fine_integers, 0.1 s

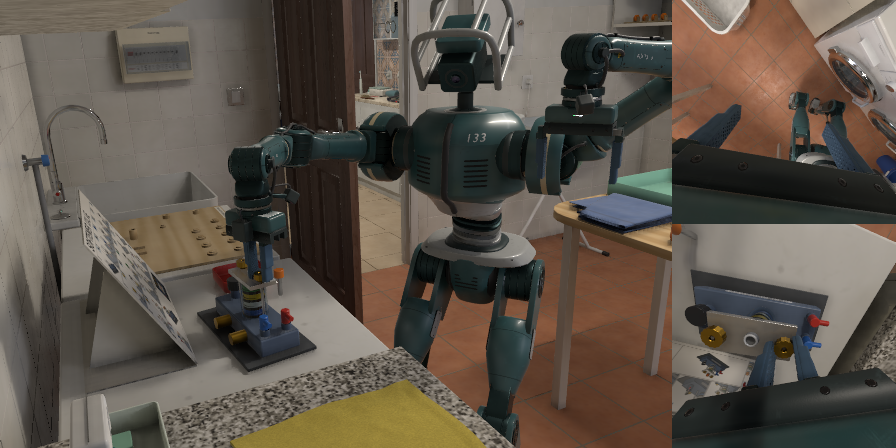R 629 -176 996, 0 0 -100, 7 100 0, 24. L 319 313 1157, 0 0 -100, 0 -100 0, 110. Base. Camera 1408 499 1411, -80 -52 -30, -53 85 -5
62863,-17595,99554,1043,31390,39,2386,31893,31276,115708,-31412,-21,-7,11000,0,0,0

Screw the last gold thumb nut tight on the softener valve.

62863,-17595,99554,2957,31266,39,1386,31892,31286,115704,-31413,-21,-7,11000,-12,-2,-1
